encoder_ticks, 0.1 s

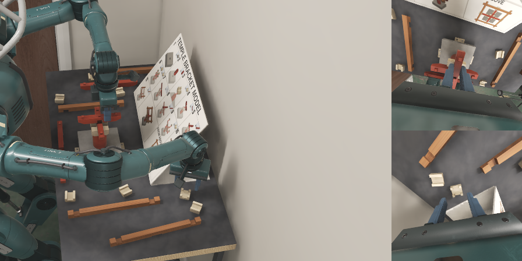R joints 103 30 -124 67 -64 66 141, 587 -227 904, 4 10 -99, -92 39 0, 48. L joints 98 16 -88 104 -81 93 -92, 377 -2 1007, 0 0 -100, -1 -100 0, 15. Torso joints 380. Base. Camera 233 -1152 2200, 24 64 -73, 96 -24 11
3219,2393,639,2811,1322,2793,3649,48,3165,2232,1050,3236,1125,3102,1003,15,380,0,0,2048

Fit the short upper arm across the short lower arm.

3219,2393,639,2811,1322,2793,3649,48,3164,2230,1049,3237,1124,3101,1006,9,380,0,0,2048
